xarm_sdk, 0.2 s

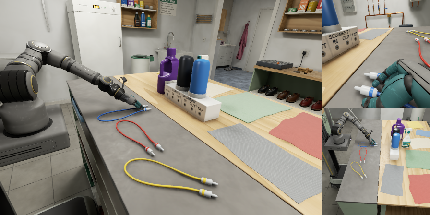R 537 8 871, 76 -2 -65, -2 -100 0, 15, tips 13 20 105, 13 58 105, 5 37 63. Base. Camera 164 -713 1248, 52 74 -42, 83 -55 5
arm.set_servo_cartesian([536.9, 8.4, 871.3, 179.9, -49.5, -1.2])
arm.set_gripper_position(160)
arm.move_thumb(12.7, 19.7, 104.8)
arm.move_index(12.5, 58.4, 105.1)
arm.move_middle(5.2, 36.6, 62.7)
base.move(0.0, 0.0, 0.0)

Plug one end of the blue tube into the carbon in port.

arm.set_servo_cartesian([538.0, 8.5, 868.2, 180.0, -49.5, -1.2])
arm.set_gripper_position(163)
arm.move_thumb(12.3, 19.4, 104.6)
arm.move_index(12.7, 59.2, 105.2)
arm.move_middle(5.1, 36.4, 62.5)
base.move(0.0, 0.1, 0.0)
